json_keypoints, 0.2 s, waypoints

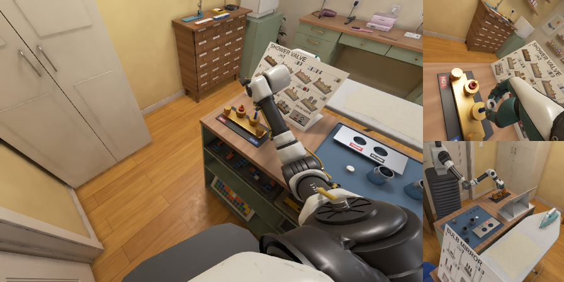R 533 -483 145, 0 0 -100, 86 -52 0, 20, tips 15 30 124, 24 65 125, 6 65 125, -10 43 56, -22 41 51. Base. Head -25 50. Camera 66 -37 643, 57 -27 -77, -42 -91 0
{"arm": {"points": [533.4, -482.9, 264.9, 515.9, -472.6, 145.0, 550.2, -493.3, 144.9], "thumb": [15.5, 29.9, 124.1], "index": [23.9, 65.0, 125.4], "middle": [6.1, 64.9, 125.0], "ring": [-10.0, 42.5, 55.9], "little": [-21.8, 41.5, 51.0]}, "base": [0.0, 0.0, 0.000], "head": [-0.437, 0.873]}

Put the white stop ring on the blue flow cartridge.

{"arm": {"points": [530.9, -485.7, 258.1, 519.5, -479.1, 138.1, 541.4, -492.3, 138.0], "thumb": [18.0, 45.0, 120.0], "index": [22.2, 56.1, 123.2], "middle": [6.0, 57.7, 122.1], "ring": [-10.2, 42.3, 55.9], "little": [-21.4, 41.4, 51.2]}, "head": [-0.435, 0.873]}
